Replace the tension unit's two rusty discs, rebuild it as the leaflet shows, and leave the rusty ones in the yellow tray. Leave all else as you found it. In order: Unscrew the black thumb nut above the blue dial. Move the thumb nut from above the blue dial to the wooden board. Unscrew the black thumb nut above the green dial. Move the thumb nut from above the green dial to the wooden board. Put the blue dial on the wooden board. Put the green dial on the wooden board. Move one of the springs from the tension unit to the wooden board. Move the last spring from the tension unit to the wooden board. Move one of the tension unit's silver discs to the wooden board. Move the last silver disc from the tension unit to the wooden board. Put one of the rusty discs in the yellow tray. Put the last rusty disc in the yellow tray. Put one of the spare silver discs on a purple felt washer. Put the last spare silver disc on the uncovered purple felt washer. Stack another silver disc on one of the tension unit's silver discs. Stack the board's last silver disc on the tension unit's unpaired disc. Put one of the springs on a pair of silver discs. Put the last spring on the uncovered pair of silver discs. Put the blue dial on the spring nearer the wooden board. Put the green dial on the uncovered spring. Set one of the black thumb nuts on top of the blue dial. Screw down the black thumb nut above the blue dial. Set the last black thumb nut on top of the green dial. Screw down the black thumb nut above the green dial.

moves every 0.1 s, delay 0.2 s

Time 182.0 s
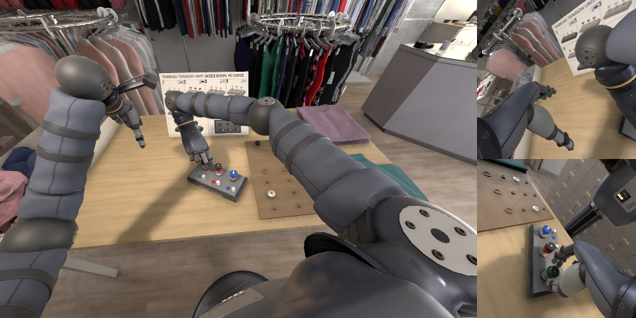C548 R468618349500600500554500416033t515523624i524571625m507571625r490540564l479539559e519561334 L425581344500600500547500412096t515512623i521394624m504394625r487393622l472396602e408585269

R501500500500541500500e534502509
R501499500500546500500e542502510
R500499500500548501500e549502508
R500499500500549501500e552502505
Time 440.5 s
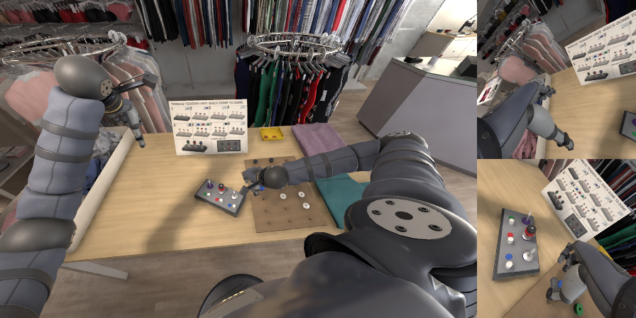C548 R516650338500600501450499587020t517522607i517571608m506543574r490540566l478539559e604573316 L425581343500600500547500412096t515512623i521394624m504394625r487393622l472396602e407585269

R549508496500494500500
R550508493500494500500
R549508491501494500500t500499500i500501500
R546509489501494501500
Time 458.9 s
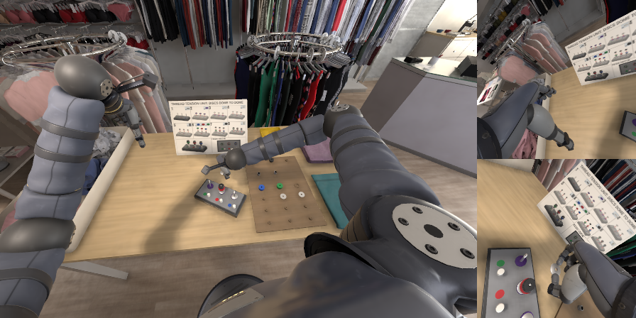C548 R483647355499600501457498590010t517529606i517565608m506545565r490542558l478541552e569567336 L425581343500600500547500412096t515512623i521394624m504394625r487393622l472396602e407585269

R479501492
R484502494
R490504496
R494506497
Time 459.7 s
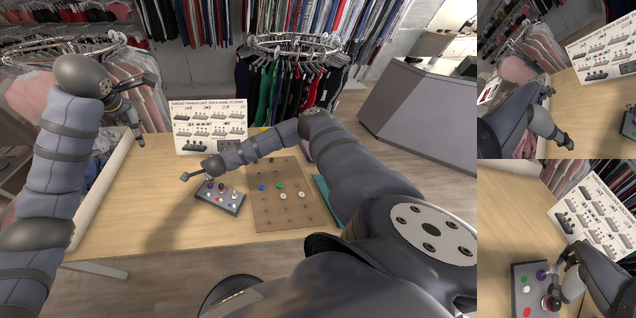C548 R469649349499600502457498590010t517529606i517565608m506545565r490542558l478541552e554570338 L425580343500600500547500412096t515512623i521394624m504394625r487393622l472396602e407584269

R500506500
hold
R500501500
hold
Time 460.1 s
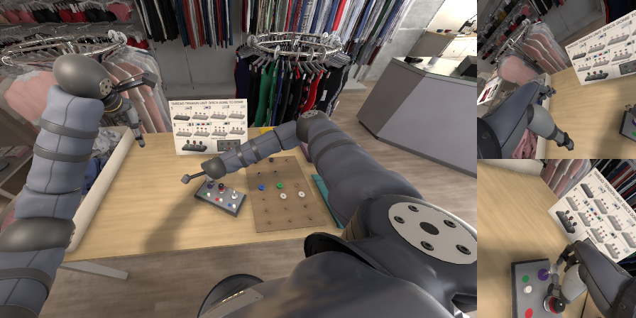C548 R469652350499600501457498590010t517529606i517565608m506545565r490542558l478541552e554572338 L425580343500600500547500412096t515512623i521394624m504394625r487393622l472396602e407584269

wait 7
R500501500
R500502501
R499502500
R499502499
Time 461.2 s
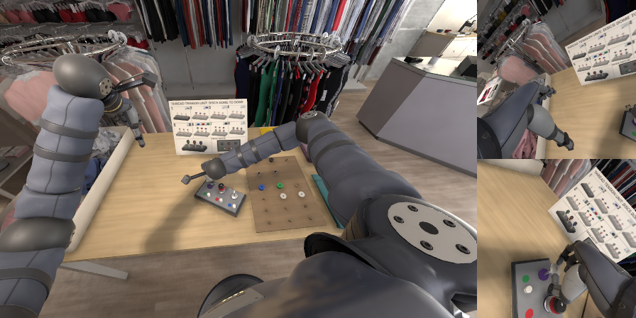C548 R469653350499600502457498590010t517529606i517565608m506545565r490542558l478541552e554572338 L425580343500600500547500412096t515512623i521394624m504394625r487393622l472396602e407584269

hold
hold
R500500500
hold
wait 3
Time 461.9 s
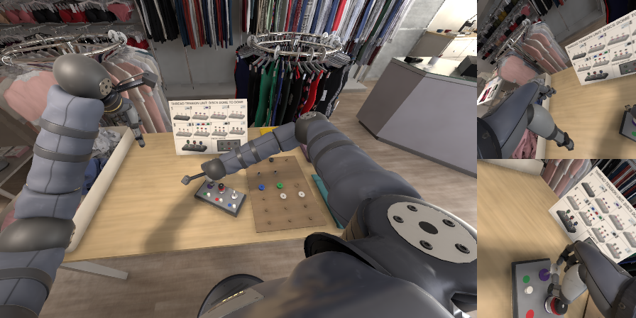C548 R468654350499600502457498590010t517529606i517565608m506545565r490542558l478541552e553573338 L425580343500600500547500412096t515512623i521394624m504394625r487393622l472396602e407584269

hold
hold
hold
R500500499
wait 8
R500501500
R500502500e498498500
R500504500
R499504500
R499506500
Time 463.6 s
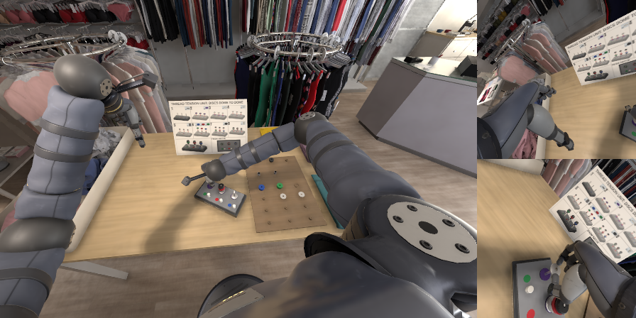C548 R468655350499600502457498590010t517529606i517565608m506545565r490542558l478541552e553573338 L425581343500600500547500412096t515512623i521394624m504394625r487393622l472396602e407585269

R499507500
R500509500
R500509500
R500509500t499501499i501495497
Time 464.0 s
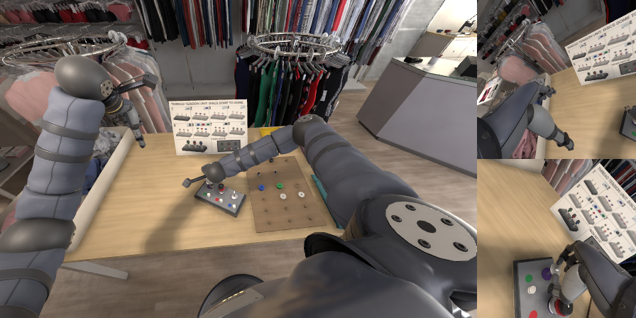C548 R468658350499600502457498590010t517529606i517564608m506545565r490542558l478541552e552575337 L425581343500600500547500412096t515512623i521394624m504394625r487393622l472396602e407585269

R501509499
R501508499
R500508500
R500507500
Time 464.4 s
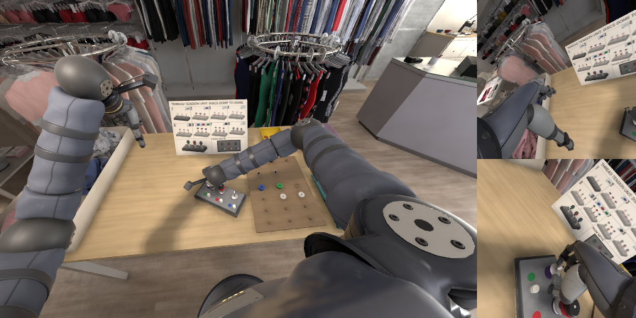C548 R468662350499600502457498590010t517529607i518564608m506545565r490542558l478541552e552577337 L425581343500600500547500412096t515512623i521394624m504394625r487393622l472396602e407585269

R500505500
R500503500
R500502500
hold
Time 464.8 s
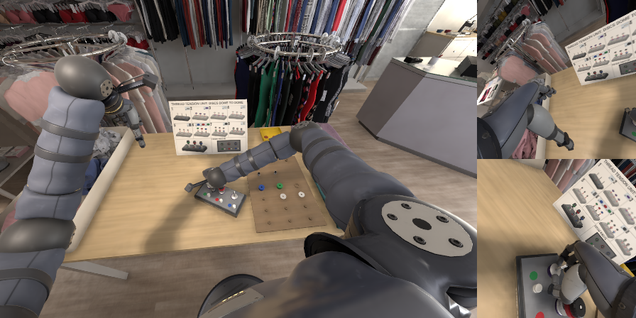C548 R468665350499600502457498590010t517529607i518564607m506545565r490542558l478541552e551579336 L425581343500600500547500412096t515512623i521394624m504394625r487393622l472396602e407585269

R501501500
hold
hold
hold
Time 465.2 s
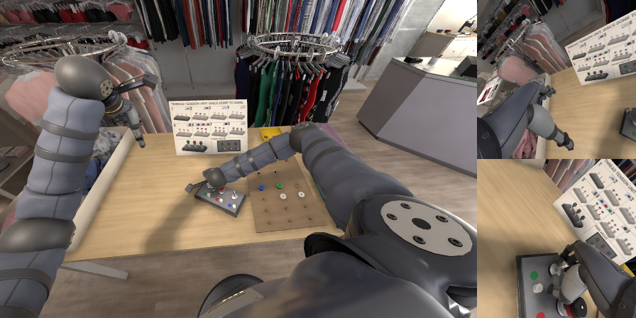C548 R468665350499600502457498590010t517529607i518564607m506545565r490542558l478541552e551580336 L425581343500600500547500412096t515512623i521394624m504394625r487393622l472396602e407585269

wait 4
Ri501497499
Rt500501500i500499500
R500500500t500499500i500501500
Rt500498500i500502500
Ri500502500
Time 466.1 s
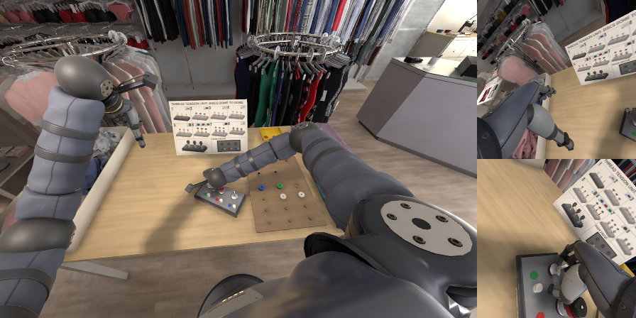C548 R469665350499600502457498590010t517529607i518564608m506545565r490542558l478541552e551580336 L425581343500600500547500412096t515512623i521394624m504394625r487393622l472396602e407585269

hold
Rt500497500i499503500m500499503r500500502l500500502
Rt500496500i499505500m500499506
Rm500499507r500497504l501498503
